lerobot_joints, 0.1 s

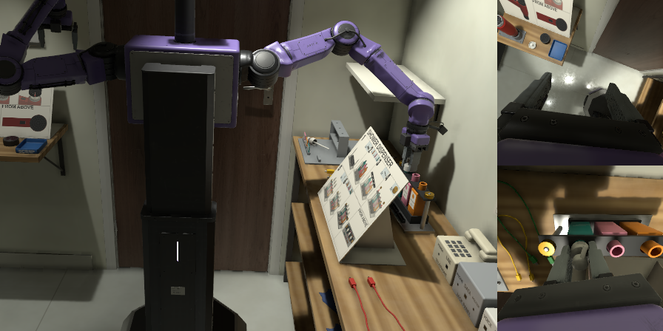R joints -45 123 95 79 70 -64 151, 31 -757 149, 0 0 -100, -97 -23 0, 31. L joints 107 124 125 138 -21 -138 -102, 258 449 453, 41 14 -90, 20 -98 -7, 94. Torso joints 830. Base. Camera -1521 -147 828, 91 -4 -41, -2 -100 5
{"right_j1.pos": -44.7, "right_j2.pos": 122.6, "right_j3.pos": 95.5, "right_j4.pos": 79.2, "right_j5.pos": 69.6, "right_j6.pos": -63.9, "right_j7.pos": 151.1, "right_grip.pos": 33, "left_j1.pos": 106.6, "left_j2.pos": 123.7, "left_j3.pos": 125.3, "left_j4.pos": 138.4, "left_j5.pos": -20.9, "left_j6.pos": -137.5, "left_j7.pos": -102.1, "left_grip.pos": 100, "t1.pos": 829.5, "forward.pos": 0.0, "left.pos": 0.0, "turn_left.pos": 0.0}

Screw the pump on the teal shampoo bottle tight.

{"right_j1.pos": -45.3, "right_j2.pos": 122.6, "right_j3.pos": 96.0, "right_j4.pos": 78.7, "right_j5.pos": 68.9, "right_j6.pos": -64.2, "right_j7.pos": 152.5, "right_grip.pos": 49, "left_j1.pos": 106.6, "left_j2.pos": 123.7, "left_j3.pos": 125.3, "left_j4.pos": 138.4, "left_j5.pos": -20.9, "left_j6.pos": -137.5, "left_j7.pos": -102.1, "left_grip.pos": 100, "t1.pos": 829.5, "forward.pos": 0.0, "left.pos": 0.0, "turn_left.pos": 0.0}
